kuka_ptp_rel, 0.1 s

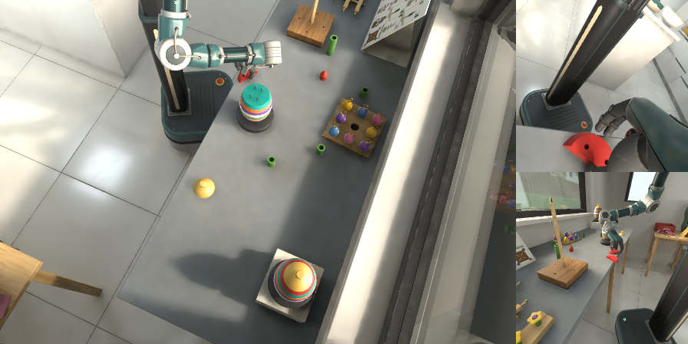R joints -18 37 -4 99 67 -95 -119, 225 -255 817, -1 1 -100, -58 82 1, 44, tips 15 17 125, 24 76 126, 6 76 125, -10 40 65, -21 39 59. Torso joints 866. Base. Camera 125 -1168 2061, 8 37 -93, 99 -11 4

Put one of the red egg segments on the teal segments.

PTP_REL {A1 -0.32, A2 -0.16, A3 -0.13, A4 0.46, A5 -0.21, A6 0.18, A7 0.31}
GRIP(43.6)
